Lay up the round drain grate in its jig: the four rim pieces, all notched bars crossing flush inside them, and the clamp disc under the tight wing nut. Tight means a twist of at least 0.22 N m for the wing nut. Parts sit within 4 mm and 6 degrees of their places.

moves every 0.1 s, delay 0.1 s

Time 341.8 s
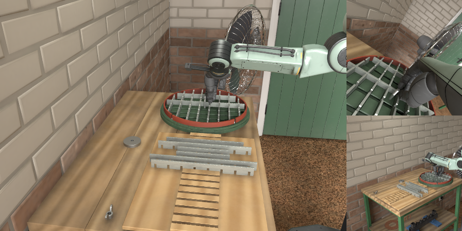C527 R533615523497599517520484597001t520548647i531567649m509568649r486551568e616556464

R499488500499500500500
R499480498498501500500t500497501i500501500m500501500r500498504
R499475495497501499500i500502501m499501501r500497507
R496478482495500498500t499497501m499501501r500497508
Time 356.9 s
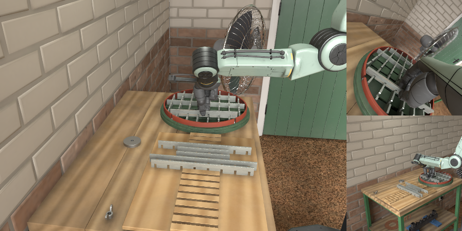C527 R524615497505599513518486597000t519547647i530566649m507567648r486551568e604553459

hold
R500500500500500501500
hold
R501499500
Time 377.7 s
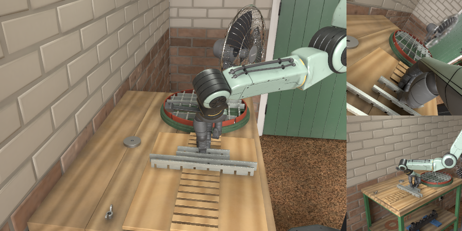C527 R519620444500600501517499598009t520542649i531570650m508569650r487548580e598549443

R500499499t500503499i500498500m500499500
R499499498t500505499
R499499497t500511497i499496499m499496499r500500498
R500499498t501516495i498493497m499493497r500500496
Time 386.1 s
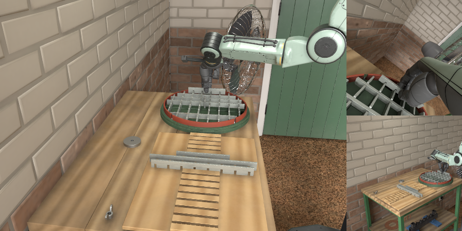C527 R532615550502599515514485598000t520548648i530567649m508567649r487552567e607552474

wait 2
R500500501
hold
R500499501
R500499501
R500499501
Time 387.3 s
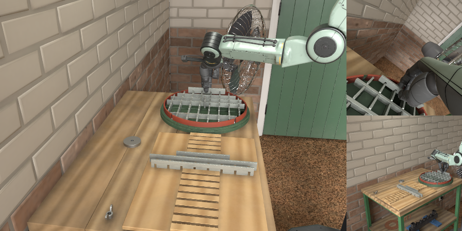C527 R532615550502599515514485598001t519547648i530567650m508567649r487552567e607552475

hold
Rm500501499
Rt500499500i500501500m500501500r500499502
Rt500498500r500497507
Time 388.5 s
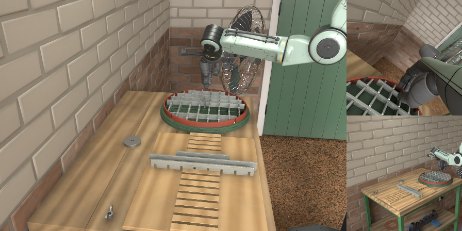C527 R531608547502599515514485598008t519542649i530570650m508569650r487549579e608553473

R494489457495494500500
R494493456495491500500
R495497459495488500500
R496500463496485500500
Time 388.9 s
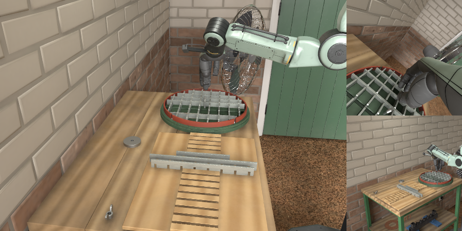C527 R528603527499600508503492600008t519542649i530570650m508569650r487549579e612555468

R497501468497483500500
R497499474498483500500
R496499476498483500500
R497500476499483499500
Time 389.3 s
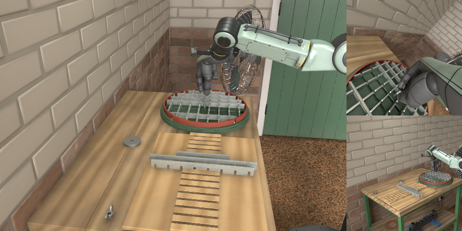C527 R527603515498600505481495598008t519542649i530570650m508569650r487549579e620557464

R498501476499483499500
R498500475499483500500
R499500476499483500500
R498500478499483500500
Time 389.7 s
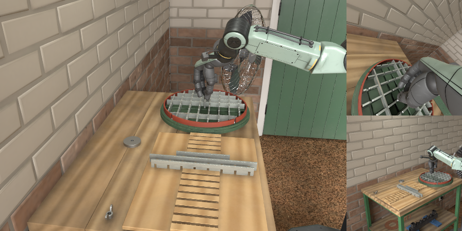C527 R525603503499600503453497588008t519542649i530570650m508569650r487549579e626558461

R497500479499483500500
R497499480499483500500
R497500481499484500500
R498501481499484500500
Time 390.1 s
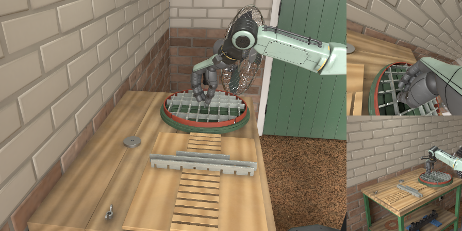C527 R524602494499600502432498573008t519542649i530570650m508569650r487549579e631559460

R498501481499483500500
R499500481499483500500
R499501482499483500500
R498501483499483501500
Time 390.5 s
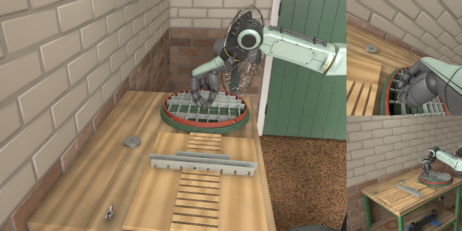C527 R523603486499600501416498554008t519542649i530570650m508569650r487549579e634559459

R498501484499483500500
R499501484500483500500
R499501484499484500500
R499501483499484500500
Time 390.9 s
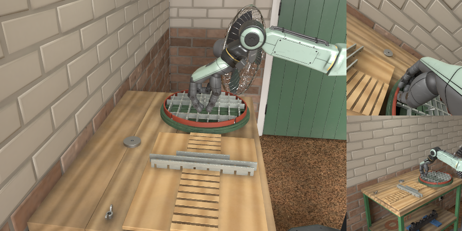C527 R522603478499600501405498530008t519542649i530570650m508569650r487549579e636559459

R498501483499483500500
R498501482499483500500
R498501482500483500500
R498501482500483500500
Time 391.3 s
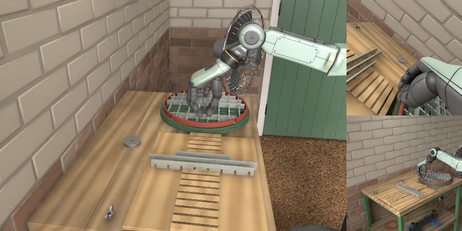C527 R521604470499600500400499504008t519542649i530570650m508569650r487549579e636559459

R498500483499483500500
R498499484499483500500
R498500486499484500500
R498501488499484500500
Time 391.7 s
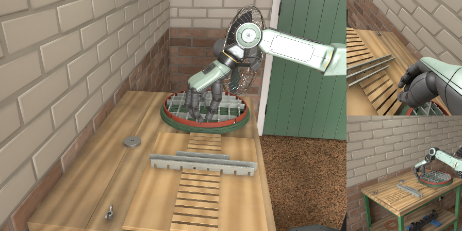C527 R520604463499600500402499478008t519542649i530570650m508569650r487549579e633559460

R499501488499483500500
R499500487500483500500
R499501487500483500500
R499501487499483500500
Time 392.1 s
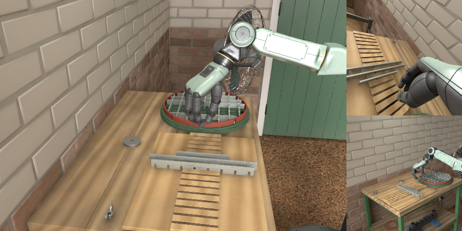C527 R520604457499600500411499454008t519542649i530570650m508569650r487549579e629558460

R499501487499484499500
R499501486500484499500
R499501485500483500500
R499502485499483500500
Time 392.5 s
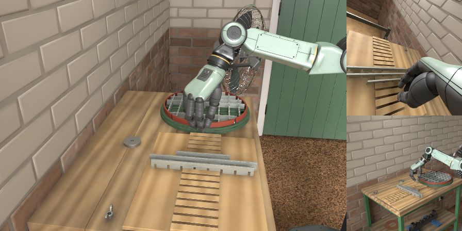C527 R519605451499600499426499433008t519542649i530570650m508569650r487549579e623558461

R498501484499483500500
R498501484500483500500
R497502483500483500500
R498503480500484499500
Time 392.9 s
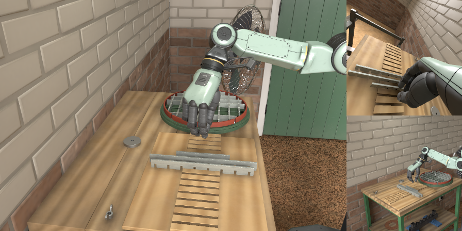C527 R518605444499600499447499415008t519542649i530570650m508569650r487549579e616556462

R497502478500484499500
R495501476499483500500
R495504474499484500500
R495508472500487500500
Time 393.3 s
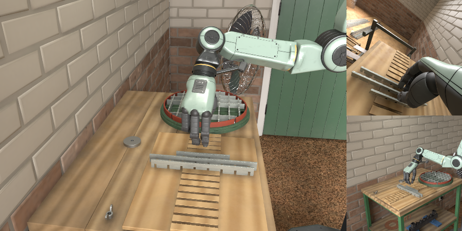C527 R516607434500600499470499405008t519542649i530570650m508569650r487549579e608554460

R496512476500490500500
R497515484499494500500
R498515492499497500500
R500512497
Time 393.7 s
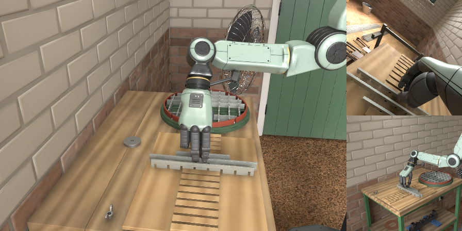C527 R515613424501600499483499401008t519542649i530570650m508569650r487549579e601551458

R500507500
hold
hold
R500500500
hold
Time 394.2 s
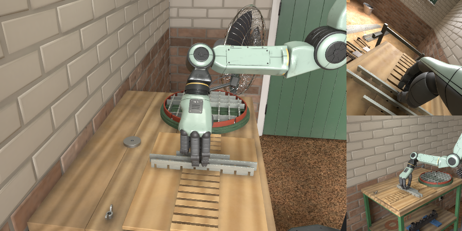C527 R515615424501600498483499401008t519542649i530570650m508569650r487549579e600551457

hold
R501501500
R502501500
R502501500500500501500
R501502500
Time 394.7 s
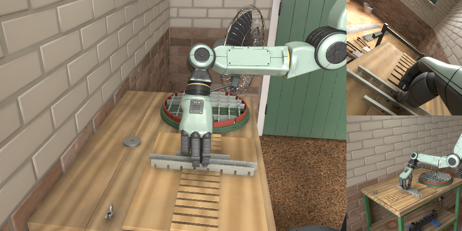C527 R515616424500600498483499401008t519542649i530570650m508569650r487549579e601551457

R502503500
R502504500
R501504500
R500504500
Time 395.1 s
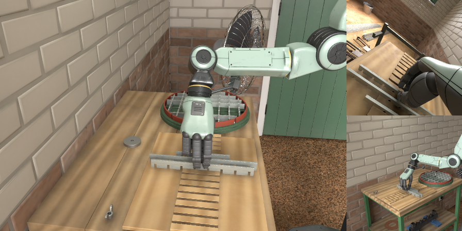C527 R516617424500600498483498401008t519542649i530570650m508569650r487549579e602552458

R500504500
R500503500
R500502500
R500502500
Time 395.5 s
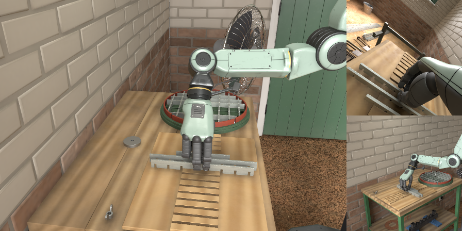C527 R516618424500600498483498401008t519543649i530570650m508569650r487549579e602552458

hold
R500501500
hold
hold
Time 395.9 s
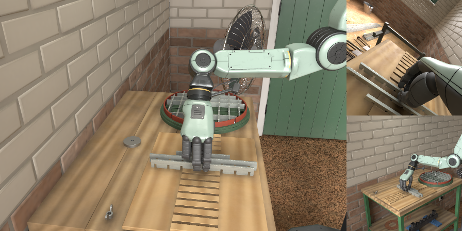C527 R516619424500600498483498401008t519543649i530570650m508569650r487549579e602552457

hold
Rt500502500i500498500m500498500
R500500501t500505499i500499500m500498499
Rt501512497i499496499m500495498r500500497
R500500501t502519493i499492497m499492496r500500496
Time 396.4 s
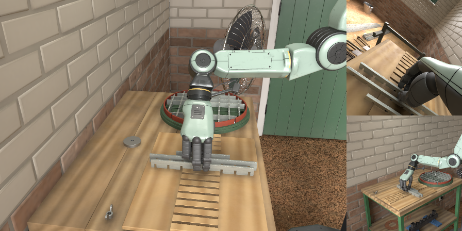C527 R516619424500600498483498401005t520545649i530569650m508568650r487549579e602552458

R500499501t502521491i498490496m499489495
Rt502519492r500500497
Rr500500497
Ri499491497r500500497
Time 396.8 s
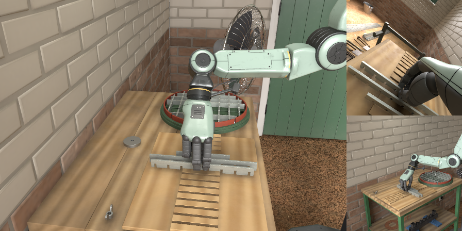C527 R516619425500600498483498401000t520549647i530567649m508567649r487549575e602552458

Rr500501497
hold
Rr500501497
hold
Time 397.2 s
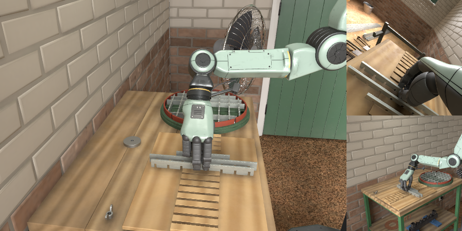C527 R516619425500600498483498401000t520548648i530567649m508567649r487549571e602552458

Rr500501497
hold
R500498500
R501496500
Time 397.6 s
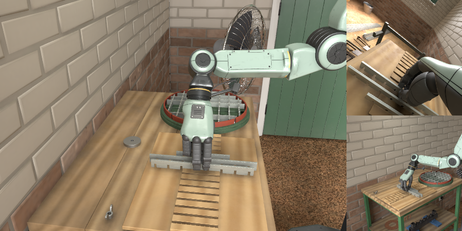C527 R516619425500600498483498401000t520548648i530567649m508567649r487551568e602552458

R501494500
R500491500
R500489500
R500487500
